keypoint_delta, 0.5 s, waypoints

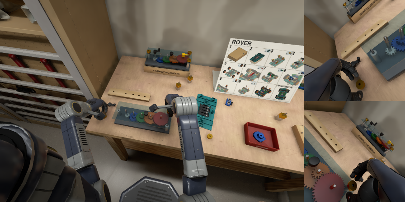R 86 603 362, 1 100 -1, -7 1 100, 34, tips 15 23 124, 24 71 125, 7 72 125, -10 40 66, -21 39 60. L -258 652 371, 0 100 0, -22 0 -98, 34, tips 15 -23 125, 24 -71 125, 6 -72 126, -10 -40 66, -21 -39 60. Base. Head 12 55. Camera 686, 0 82 57, 100 0 0

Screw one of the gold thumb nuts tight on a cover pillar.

R501500500543501531455500472t500499500i500499500r500500499l500500500 L500500500498500496500500505t500500500i500500500m500500500r500500500l500500500 B500500500 E500500
